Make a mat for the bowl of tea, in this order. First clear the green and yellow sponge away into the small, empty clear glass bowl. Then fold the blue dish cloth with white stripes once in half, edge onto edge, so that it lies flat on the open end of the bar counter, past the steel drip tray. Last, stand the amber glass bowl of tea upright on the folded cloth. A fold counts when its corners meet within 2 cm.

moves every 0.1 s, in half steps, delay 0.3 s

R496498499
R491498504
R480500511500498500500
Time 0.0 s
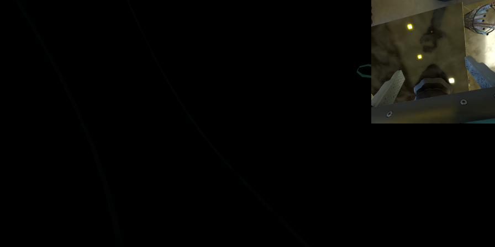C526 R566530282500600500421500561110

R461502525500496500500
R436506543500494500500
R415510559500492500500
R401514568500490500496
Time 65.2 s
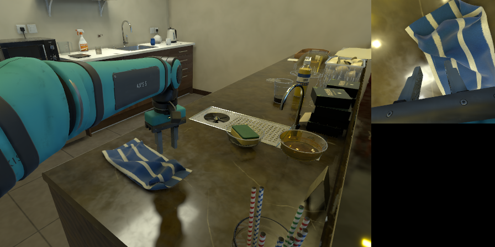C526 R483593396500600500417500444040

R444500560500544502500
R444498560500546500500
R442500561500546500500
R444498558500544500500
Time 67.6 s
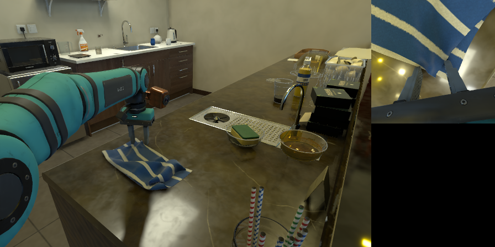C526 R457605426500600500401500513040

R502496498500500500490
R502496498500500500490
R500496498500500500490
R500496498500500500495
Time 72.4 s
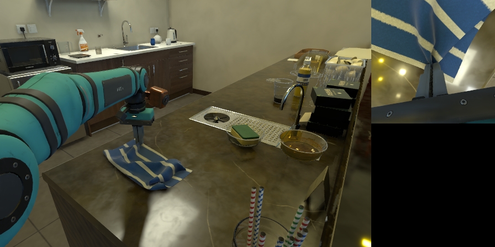C526 R456605426500600500401500513003

hold
R498488498
R497478503502496500500
R490464509502492500500
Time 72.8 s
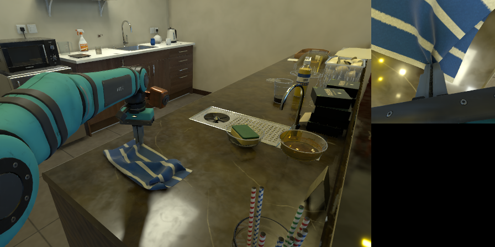C526 R456605426500600500401500513003

R485460516500486500500
R478468521500482500500
R477482526500478500500
R481494523500480500500
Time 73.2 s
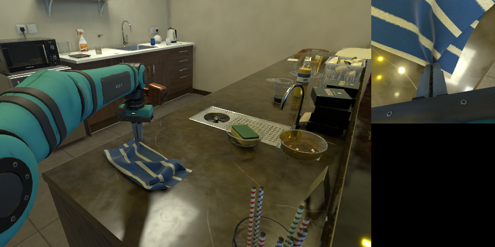C526 R455601427501600500400501510003

R487498515500486500500
R493500506500492502500
hold
R500498498
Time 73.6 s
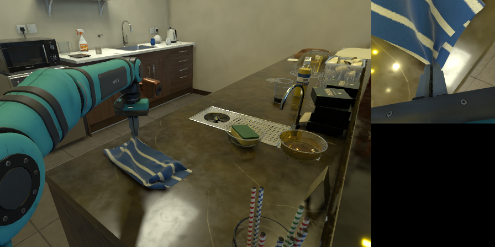C526 R452599431501600500400501498003

hold
hold
hold
hold
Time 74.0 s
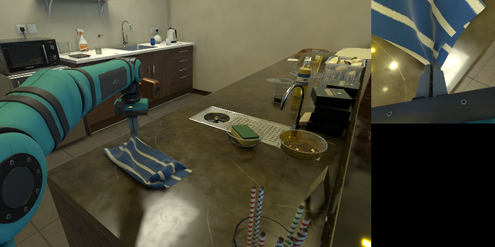C526 R451599432500600500400500495003

hold
R498502500
R499508504
R496518511
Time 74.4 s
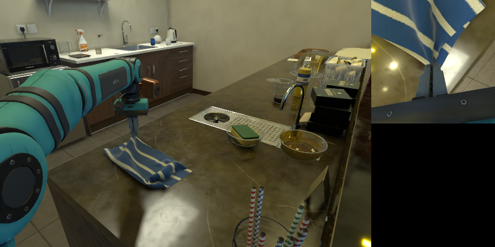C526 R451599432500600500400500495003

R497524513
R495522513
R496516509500500500523
R499506504
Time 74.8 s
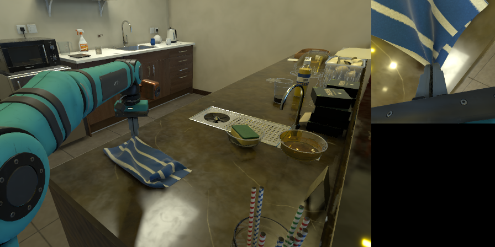C526 R451601433500600500400500495003

R500502500
hold
R500496498
R500486498
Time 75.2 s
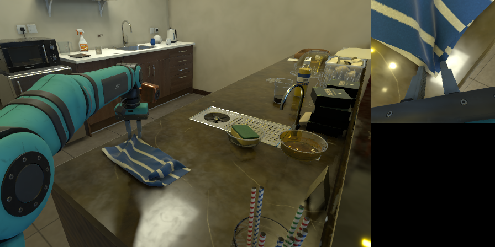C526 R450605435500600500400500495026

R502474498
R505454493502494500500
R507440486500488500504
R512442479500480500500
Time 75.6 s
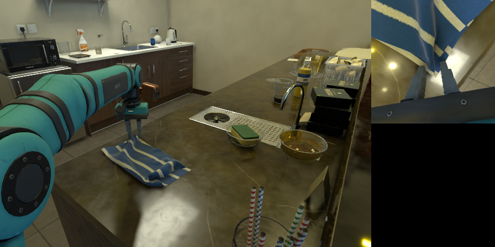C526 R450604436500600500400500495026

R513456476500476500500
R514476478500478500500
R509486484500484500500
R506494490
